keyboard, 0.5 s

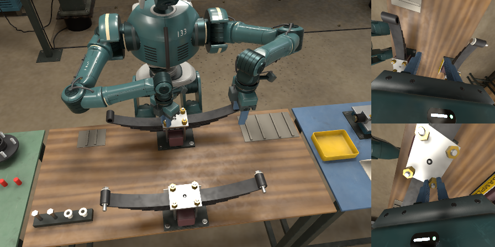R -70 861 718, 1 100 0, 75 0 -67, 18. L 182 692 615, 0 100 0, 14 0 -99, 57. Base. Camera 1004, 1 77 64, 100 -1 0

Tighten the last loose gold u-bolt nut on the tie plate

R> z12
